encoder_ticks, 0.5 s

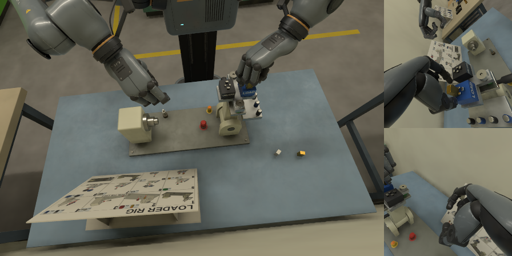R joints 93 97 -76 109 -58 55 -162, 505 -152 347, -13 35 -93, 94 34 0, 17, tips 17 23 107, 26 69 109, 6 44 75, -13 40 66. L joints 75 89 -47 133 108 -54 -7, 484 97 319, 22 -4 -98, -32 94 -11, 18, tips 17 -22 123, 26 -70 125, 6 -44 74, -13 -41 66. Torso joints 556. Base. Camera 792 -75 752, -40 -1 -92, 10 99 -5
3103,3148,1178,3285,1383,2676,201,17,17,23,107,26,69,109,6,44,75,-13,40,66,2896,3055,1514,3561,3281,1434,1965,18,17,-22,123,26,-70,125,6,-44,74,-13,-41,66,556,0,0,2048

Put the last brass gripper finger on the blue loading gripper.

3103,3148,1178,3285,1383,2676,201,16,17,23,107,26,69,109,6,44,74,-13,40,67,2908,3051,1526,3547,3298,1415,1962,19,17,-22,123,26,-70,125,6,-44,75,-13,-40,67,556,0,0,2048
